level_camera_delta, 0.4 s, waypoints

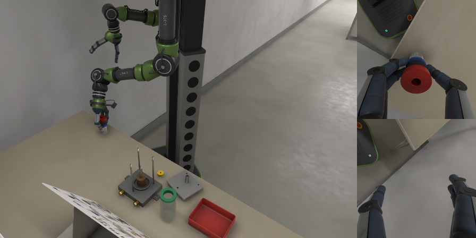R -391 610 1399, -48 85 -20, -79 -52 -33, 126, tips 0 -75 146, 12 74 147, -12 74 147. L -356 828 1063, 0 100 0, -13 -1 -99, 33, tips 0 26 145, 12 -24 147, -12 -24 146. Base. Camera 882, 2 59 80, 100 -4 0

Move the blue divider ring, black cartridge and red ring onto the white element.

R500500500500500500500i500500500m500500500 L500503500500500500485t500494498i500507498m500504499 B500500500
